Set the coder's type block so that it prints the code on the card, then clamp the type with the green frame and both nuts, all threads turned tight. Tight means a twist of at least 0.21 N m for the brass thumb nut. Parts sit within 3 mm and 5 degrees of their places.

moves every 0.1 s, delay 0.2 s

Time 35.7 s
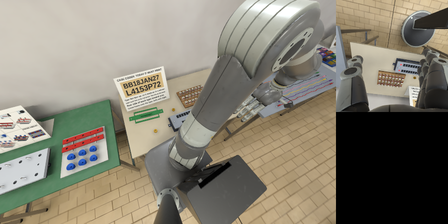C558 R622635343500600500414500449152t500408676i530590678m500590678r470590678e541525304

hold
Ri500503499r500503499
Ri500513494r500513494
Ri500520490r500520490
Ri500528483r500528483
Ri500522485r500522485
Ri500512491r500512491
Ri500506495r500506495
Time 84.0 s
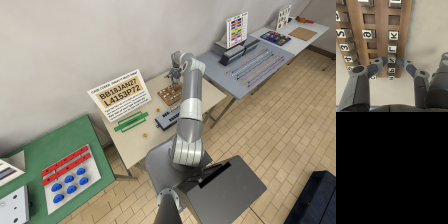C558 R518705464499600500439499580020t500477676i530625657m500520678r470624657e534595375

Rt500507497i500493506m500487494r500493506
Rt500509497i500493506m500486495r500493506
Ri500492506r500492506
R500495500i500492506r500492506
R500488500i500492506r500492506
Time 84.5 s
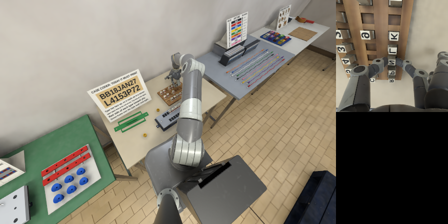C558 R518707464499600501439499580015t500479675i530618663m500518677r470618663e534597375

R500478500i500492505r500492505
R500470497i500492505r500492505
R497468485
R494471472i500493504r500494504
R492481460e511456479
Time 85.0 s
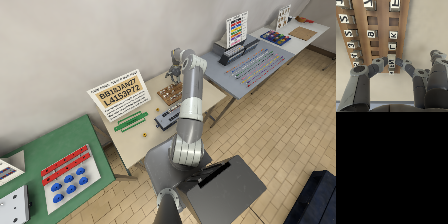C558 R518696463499600501439499580015t500479675i530606671m500518678r470606671e534590373

R490492454e510460478
R490498452i500497501r500500499e507464479
R490499452e504468479
R490500451i500498501r500500499e501471479
R490500451i500496501r500496502e500474480
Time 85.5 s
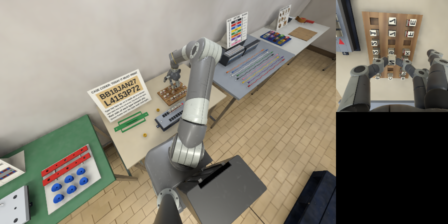C558 R513689439499600502439498580015t500479675i530599675m500518678r470601674e539567362

R490499452r500494503e499475480
R490500452e497477480
R490500452499499500500e495478480
R490500452e494480480
R490499452e493481480
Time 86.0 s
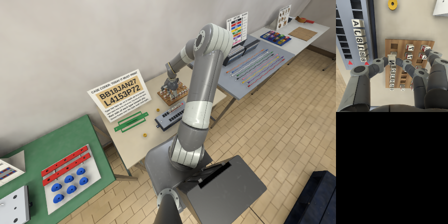C558 R508689412499600501439498579015t500479675i530594676m500518678r470596676e539551350

R490500452e492482480
R490501452e491484482
R491504455
R494512467
R496519482
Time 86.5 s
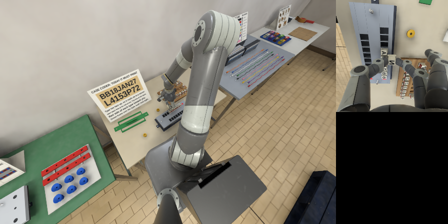C558 R503689385499600501439498579015t500479675i530594676m500518678r470596676e534540338

R498516493
R500509498
R500504499
hold
hold
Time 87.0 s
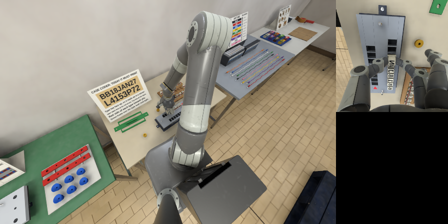C558 R501697377499600501439499579015t500479675i530594676m500518678r470596676e530540339

hold
hold
R500501500500501500500
R501503501500502500500
R500505501
R500505500
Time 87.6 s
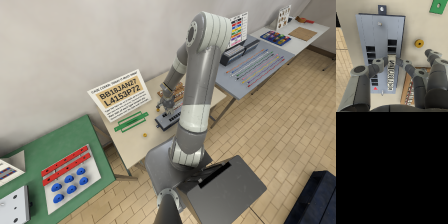C558 R501697378499600501439499579015t500479675i530594676m500518678r470596676e530541340

R500505499
R500505500
R500504500
R500503500
R500502500
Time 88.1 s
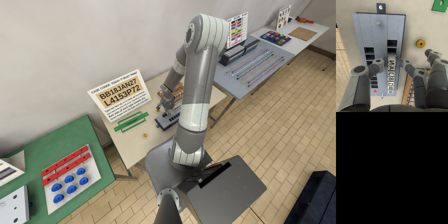C558 R501700378499600500440499580015t500479675i530594676m500518678r470596676e529542342

hold
R500500500
hold
Rt500506498m500490496r500499500
Rt500502500m500496499
R500501500t500499500m500501500r500501500
Rt500498500m500502500r500501500
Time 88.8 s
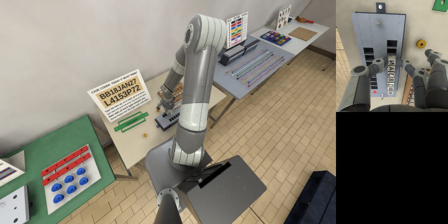C558 R501701378499600501440499580015t500479675i530594676m500518678r470595676e529543343

R500500500t500497500m500503500
R500497500t500496500m500504500
R500493500t500490500i500514493m500510500r500514492
R502486504i500517491r500520488
R504481511i500521488r500520487
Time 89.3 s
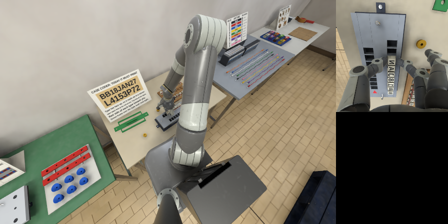C558 R501701378499600501440499580021t500477676i530594676m500521678r470596676e529543343

R509485525i500515490m500503500r500515489
R513492538i500512491r500510492
R515498545i500508493r500507494
R515500545500499500500i500506495
R515500544e514519517
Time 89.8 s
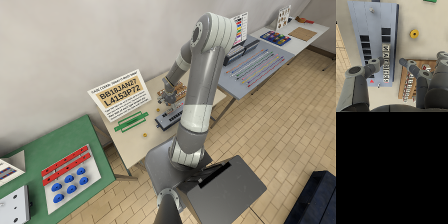C558 R505693389499600501440499580039t500467676i530619662m500530678r470620661e534542341

R516501544r500501499e513520518
R516505545e510523519
R514508543501499500500r500501500e507525520
R511513532e504523518
R507516521e502519515
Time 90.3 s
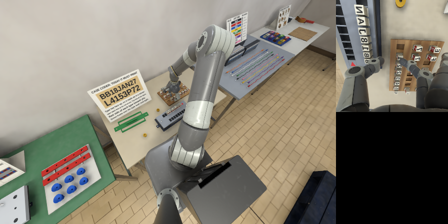C558 R513694414499600500439499579040t500467676i530625657m500530678r470624657e542553351

R504514510e501513509
R501508503e499506504
R500503500e499501502
Re499500501
hold
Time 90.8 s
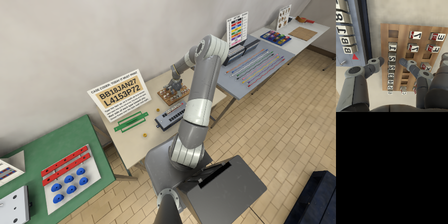C558 R517701424499600500439499579040t500467676i530625657m500530678r470625657e543562358

hold
hold
hold
R500507501t500508500m500492500
R500513501t500511500m500488500
R500514501t500511500m500488500
